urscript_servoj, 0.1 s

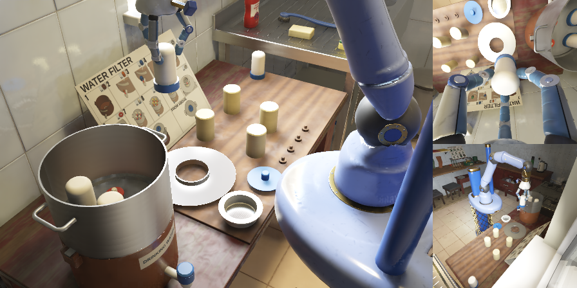R joints -35 20 -23 80 7 82 -48, 504 147 409, 0 -1 -100, 48 88 -1, 44, tips 0 -29 146, 27 15 146, -26 15 146. Torso joints 585. Base. Camera -144 671 805, 54 -57 -62, -73 -68 -1
servoj([-0.6132, 0.3497, -0.3940, 1.3880, 0.1256, 1.4321, -0.8452])
rq_move(176)
set_thumb([0.000, -0.029, 0.146])
set_index([0.027, 0.015, 0.146])
set_middle([-0.026, 0.015, 0.146])
set_torso([0.585])
set_base([0.000, 0.000, 0.0000])

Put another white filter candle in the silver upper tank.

servoj([-0.6839, 0.3593, -0.3654, 1.3439, 0.1193, 1.4630, -0.8550])
rq_move(202)
set_thumb([0.000, -0.019, 0.143])
set_index([0.013, 0.006, 0.141])
set_middle([-0.012, 0.007, 0.141])
set_base([0.000, 0.000, -0.0001])
